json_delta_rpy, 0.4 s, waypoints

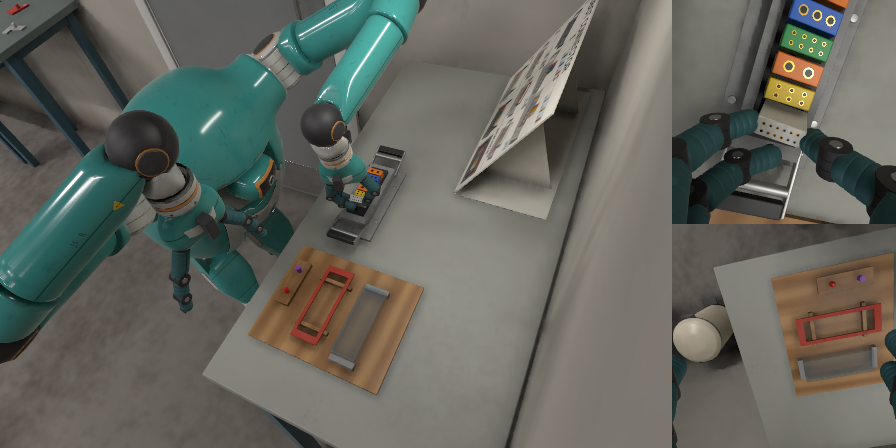R 372 -233 260, 0 0 -100, 0 100 0, 126, tips 0 -75 146, 12 74 147, -12 74 147. L 370 79 69, 4 16 -99, 91 41 10, 17, tips 0 18 145, 12 -23 147, -12 -9 142. Base. Camera 785 -373 793, -45 42 -79, 80 58 -15

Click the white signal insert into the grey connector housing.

{"right": {"position": {"x": 0.1, "y": -0.1, "z": -0.1}}, "left": {"position": {"x": 0.1, "y": 1.6, "z": -2.4}, "rotation": {"roll": -6.0, "pitch": 1.6, "yaw": 0.4}, "grip": 0.02, "thumb": {"thumb_x": 0.0, "thumb_y": -12.4, "thumb_z": -5.0}, "index": {"index_x": 0.0, "index_y": 20.5, "index_z": -7.6}, "middle": {"middle_x": 0.0, "middle_y": 0.9, "middle_z": 0.2}}}
